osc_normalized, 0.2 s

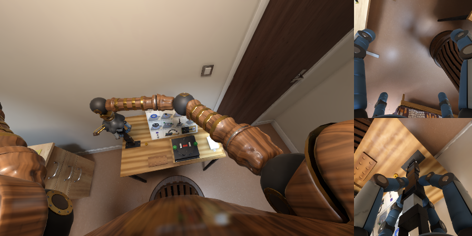R 522 322 251, 0 0 -100, 100 2 0, 34, tips 0 -26 179, 30 0 179, 0 28 179, -31 0 179. L 0 674 421, 0 -1 -100, 95 -32 1, 195, tips 0 110 179, 110 0 179, 0 -110 179, -110 0 179. Base. Camera 106 -3 987, 54 -8 -84, -13 -99 0

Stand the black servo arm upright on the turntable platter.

[0.000, 0.000, 0.000, 0.000, 0.000, 0.000, 0.75, 0.000, 0.020, 0.000, 0.005, 0.000, 0.001, 0.000, -0.022, 0.001, -0.017, -0.006, 0.001, 0.000, 0.000, 0.000, 0.000, 0.000, 0.000, -1.00, 0.000, 0.000, 0.000, 0.000, 0.000, 0.000, 0.000, 0.000, 0.000, 0.000, 0.000, 0.000, 0.000, 0.000, 0.000]
